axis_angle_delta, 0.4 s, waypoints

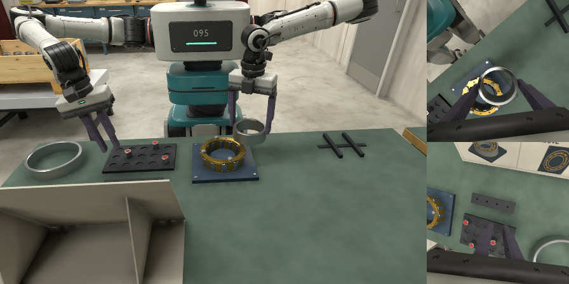R 427 -265 977, -2 21 -98, 12 -97 -21, 26. L 345 145 985, -1 0 -100, 47 88 0, 105. Base. Camera 1078 24 1405, -84 1 -55, 2 100 -2

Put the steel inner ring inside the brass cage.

right position: 0.0 0.0 0.0; rotation: 1.00 -0.06 -0.01 0.1
left position: 2.0 -8.3 -0.3; rotation: -0.69 -0.70 -0.19 0.4; gripper: 9.5
